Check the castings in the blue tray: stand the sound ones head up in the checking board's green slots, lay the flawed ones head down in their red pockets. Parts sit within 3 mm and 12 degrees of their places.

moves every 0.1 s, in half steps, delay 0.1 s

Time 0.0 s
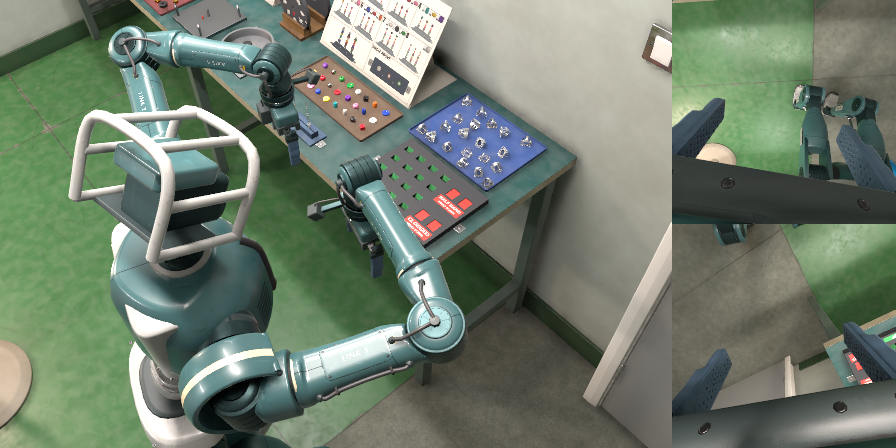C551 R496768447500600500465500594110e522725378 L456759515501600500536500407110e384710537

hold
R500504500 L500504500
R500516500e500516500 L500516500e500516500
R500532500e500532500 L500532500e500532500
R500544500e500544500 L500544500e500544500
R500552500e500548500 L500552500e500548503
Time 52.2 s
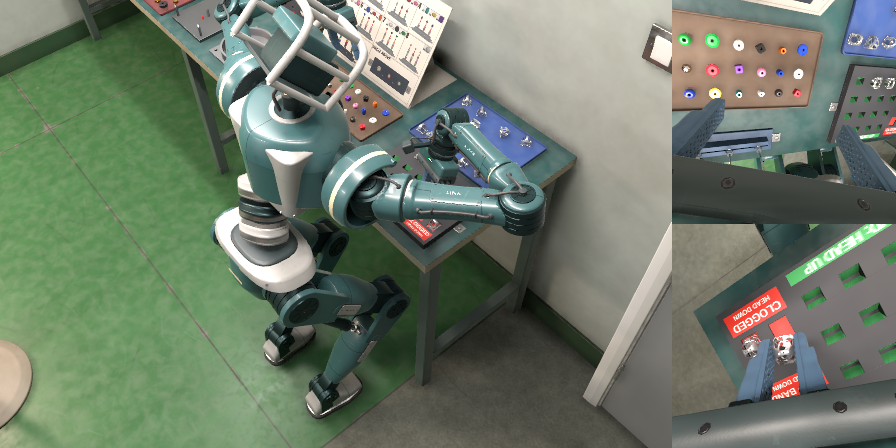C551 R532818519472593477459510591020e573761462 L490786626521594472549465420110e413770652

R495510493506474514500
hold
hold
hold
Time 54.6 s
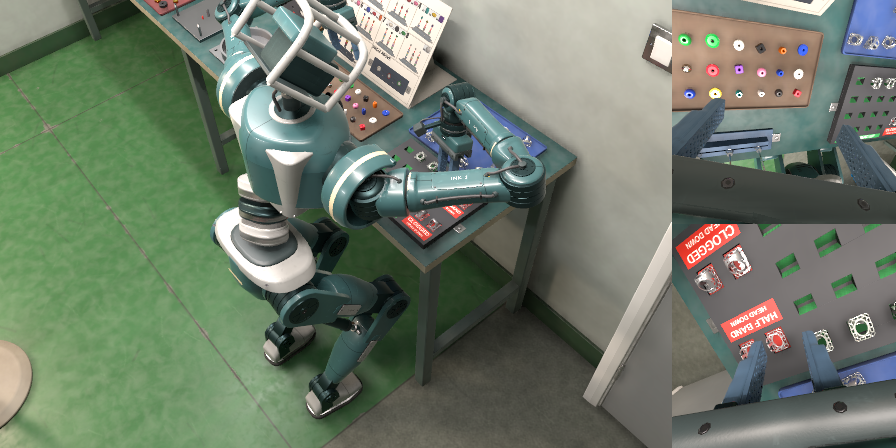C551 R550815540494598481463516592036e575757477 L490786626521594473549466420110e414770653

R594504607510524467500e497492583
R594506607511524465500e492490583
R594510607512526466500
R593512609514526467500
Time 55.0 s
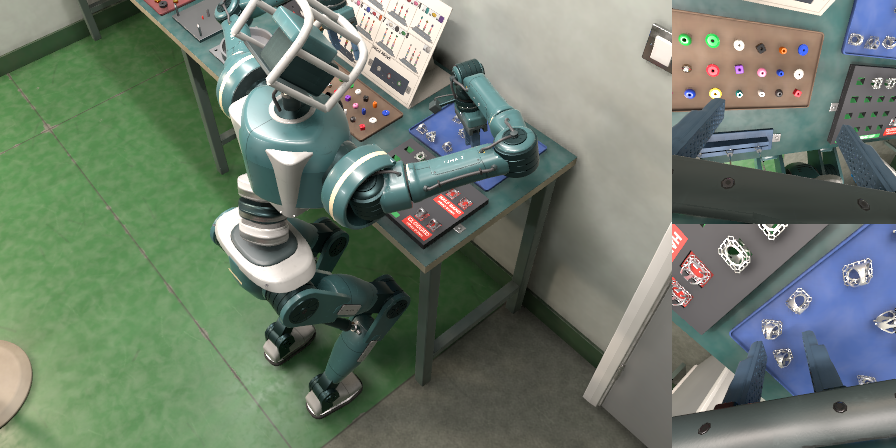C551 R570816562514598486484516597036e575754495 L490786626521594473549466420110e413770652

R588518602516524468500
R581524594519522467500
R563530571517520470500
R543530548517518475500
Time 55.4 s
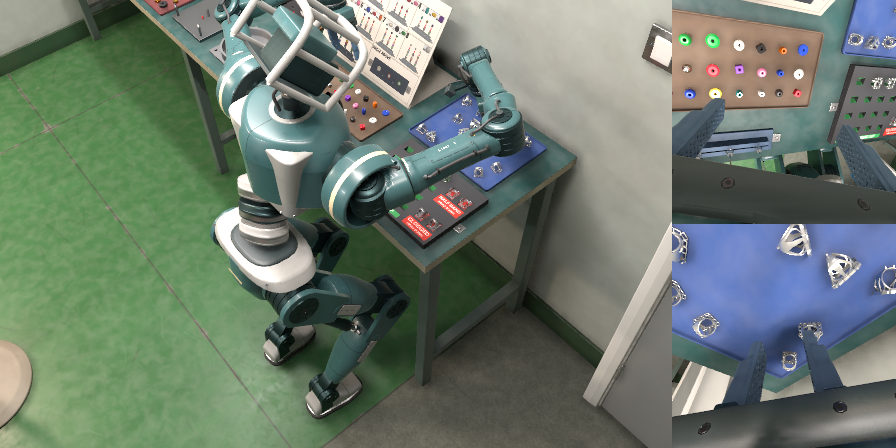C551 R587819583533594492505507600036e571756512 L490786626521594473549466420110e413770652

R524520523510510485500
hold
R502502501
hold
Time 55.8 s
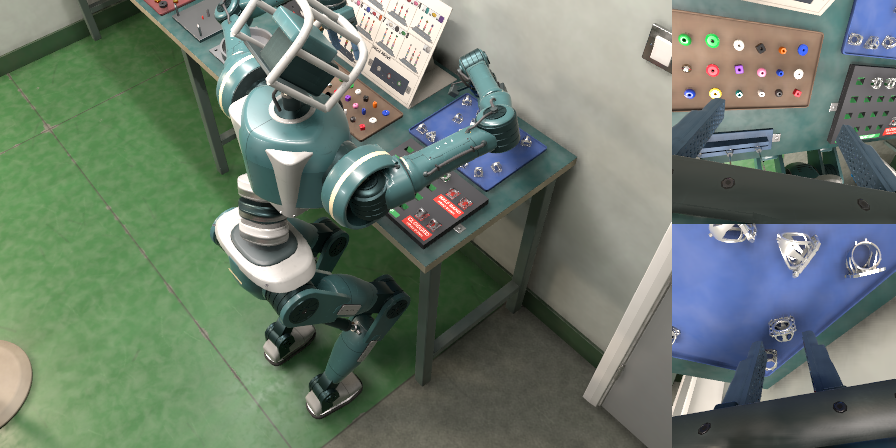C551 R591823587541591495512501599036e569758517 L490786626521594472549466420110e413770652

hold
hold
hold
R501502498
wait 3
R500516500502502501500
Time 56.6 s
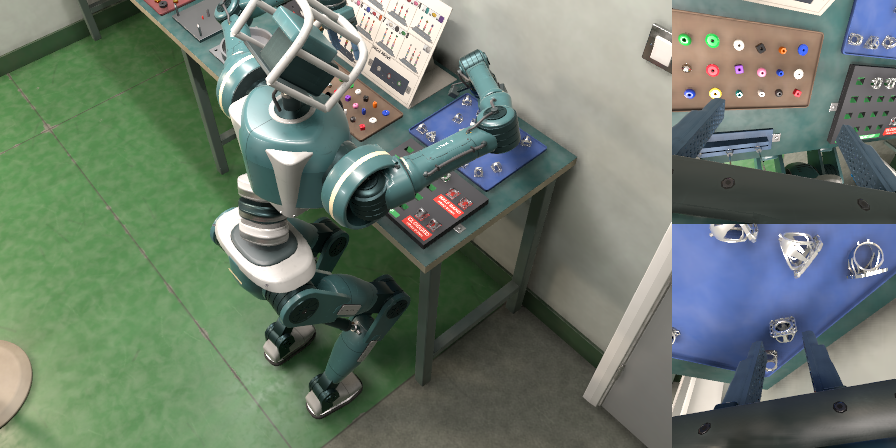C551 R591823587541591495511500599036e570759517 L490786626521594472549465420110e413770652

R501532503
R502536501502502501500
R502528501
R500518500
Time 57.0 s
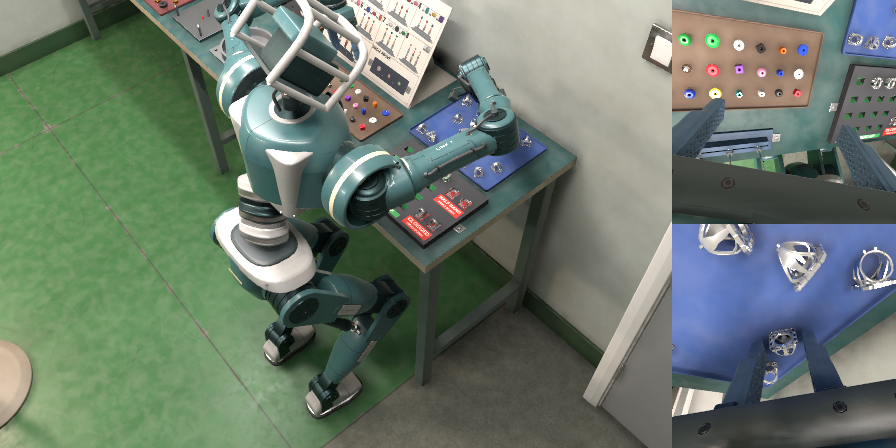C551 R591828587540591495513500599036e570761517 L490786626521594472549465420110e413770652

R500510500500500500487
hold
hold
hold
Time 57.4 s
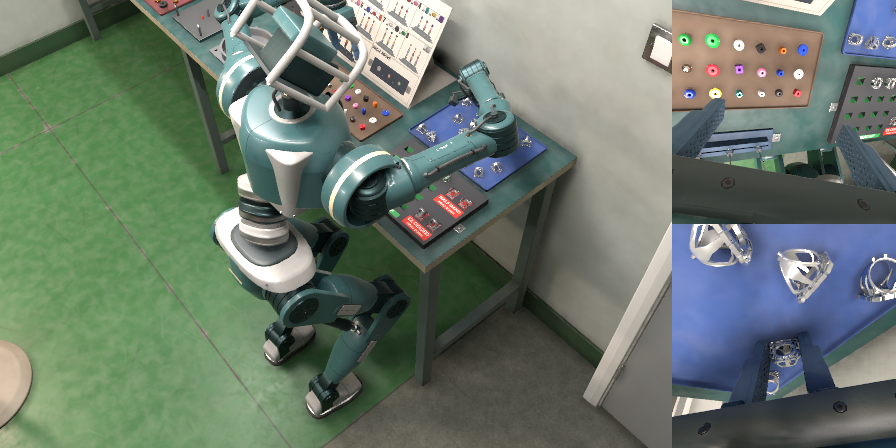C551 R592831587540591495513499599028e570763518 L490786626521594472549465420110e413770652

R500498500
R500488500
R498474499502500501500
R492460494510504507500
R483450485521510517500
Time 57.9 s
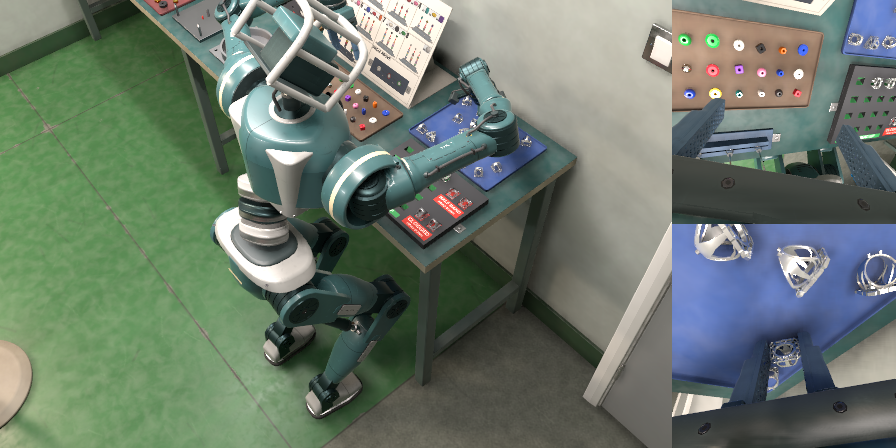C551 R591828587540592496513499599028e570761517 L490786626521594472549465420110e413770652

R457454461538520532500
R428460438549526545500
R409470422551528554500e522514334
R400478413548528560500
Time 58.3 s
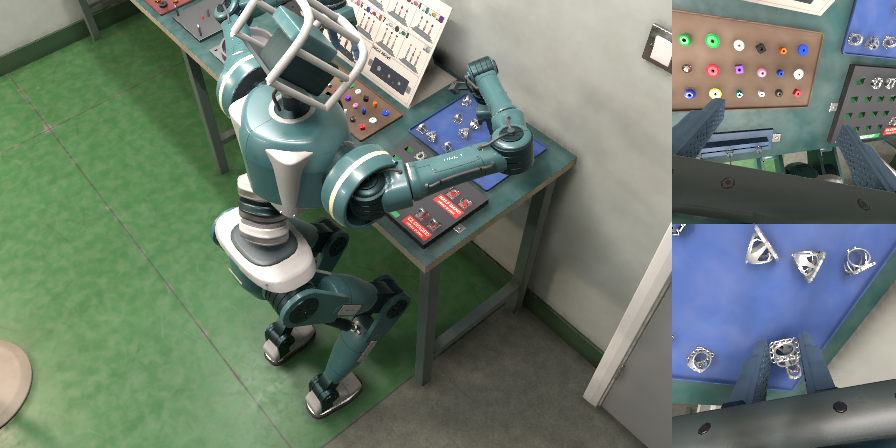C551 R583819580522596516527479594028e575759497 L490786626521594472549465420110e413770652

R395484410545528562500
R393490409539526566500
R393496409534524571500
R399502412532522571500
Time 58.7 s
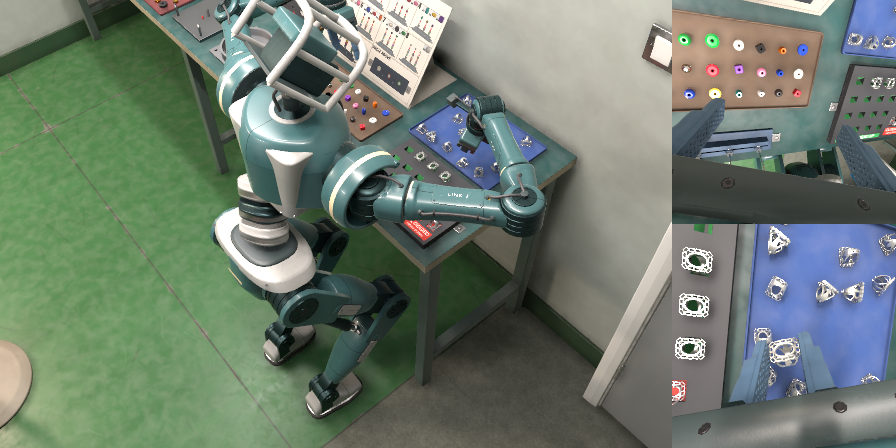C551 R562815561487588546556468576028e573767462 L490786626521594472549465420110e413770652

R406508420529518572500
R420514431524514568500
R447520454517510555500
R470522474511506541500
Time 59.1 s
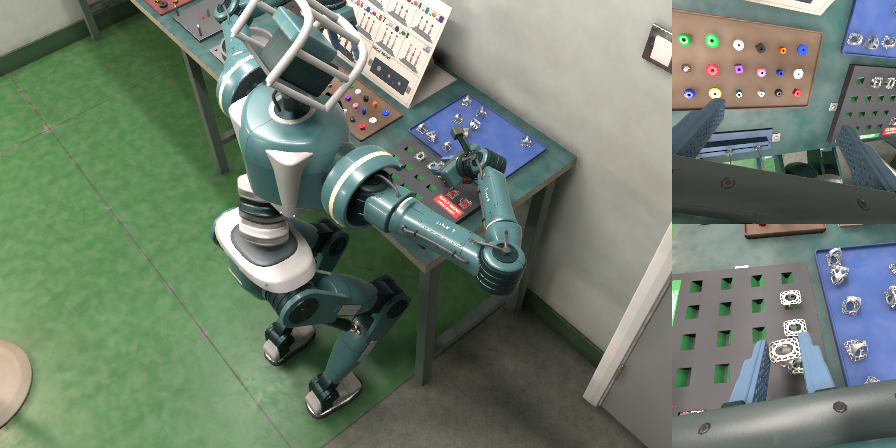C551 R542816545457562565577488563028e558772435 L490786626521594472549465420110e413770652

R487516489506502523500
hold
R499502497
hold
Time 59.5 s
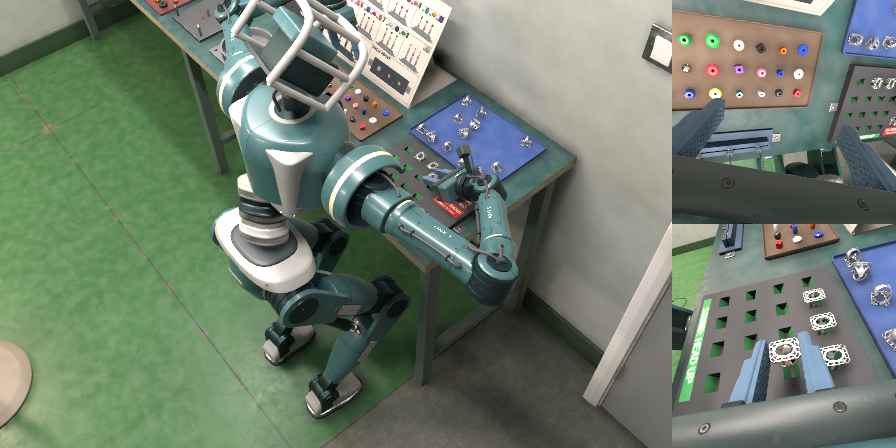C551 R539819541448549570580499560028e555773432 L490786626521594472549465420110e414770653

R500504500
R500516500
R501528498501500503500
R501530498
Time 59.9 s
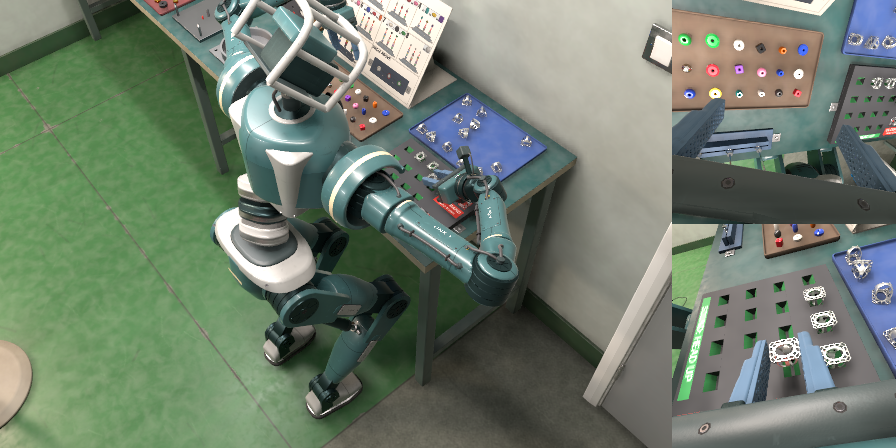C551 R539820541448549570580499560028e555773432 L490786626521594472549465420110e414770653

R501526498
R498518499
R500510500500500500515
R500504500500500500508
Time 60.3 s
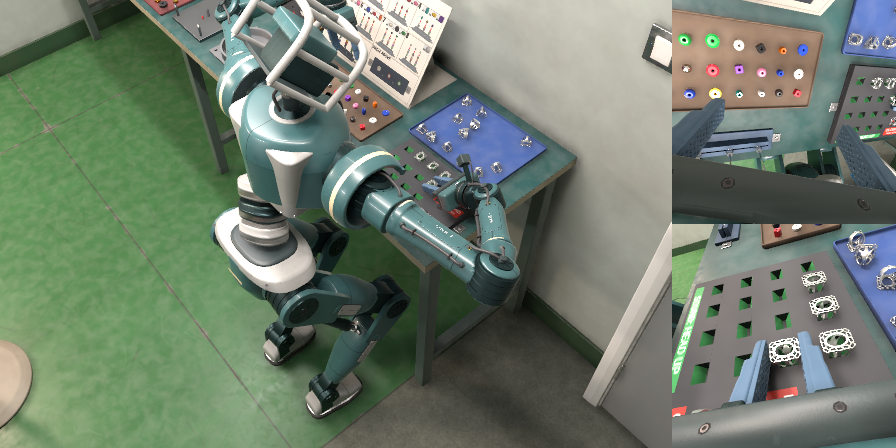C551 R539826541447548570580500560028e556775433 L490786626521594472549465420110e414770653

hold
hold
R500498500
R500490500
R502476501
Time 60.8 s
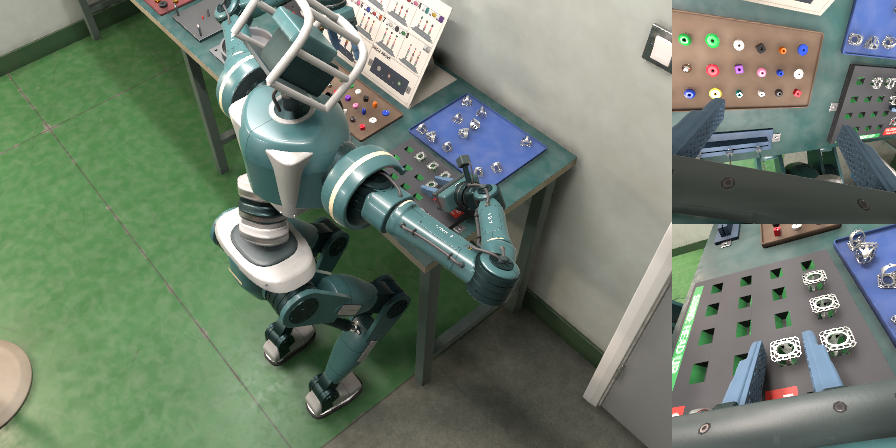C551 R539826541447548570580500560036e556775433 L490786626521594472549465420110e414770653

R505460503494506499500
R514450507484512496500
R539458517470522494500
R563470527458534490494e530486530
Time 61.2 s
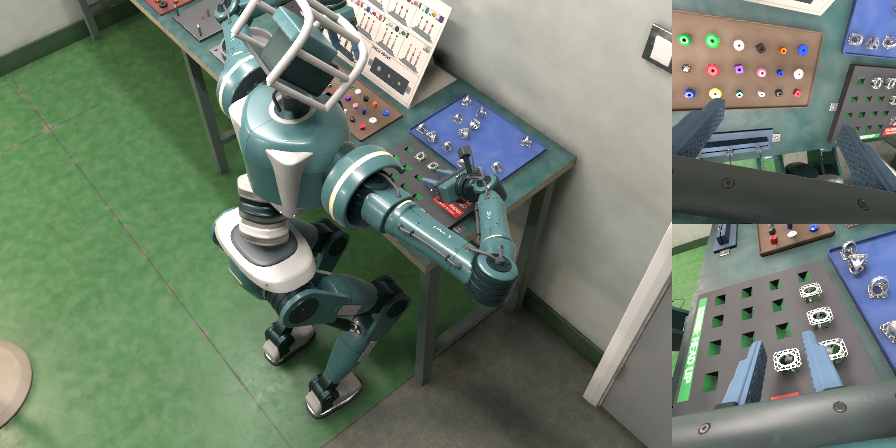C551 R540819541451552569582502557036e555773431 L490786626521594472549465420110e414770653

R584486537452544489500e547482550
R596498541451552487500
R598514540454556484500
R590526538458556481500
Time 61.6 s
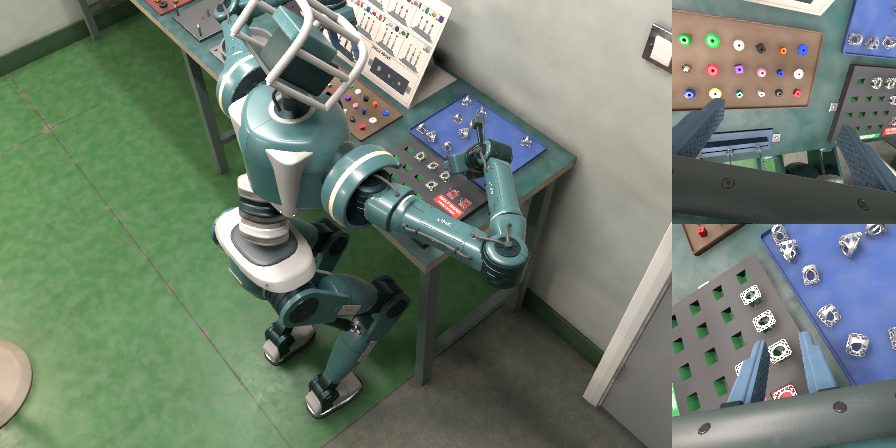C551 R556815548475577559595510529030e563770441 L490786626521594472549466420110e413770652

R568534529468546484500
R543538517475536488500
R521530506486524493500
hold
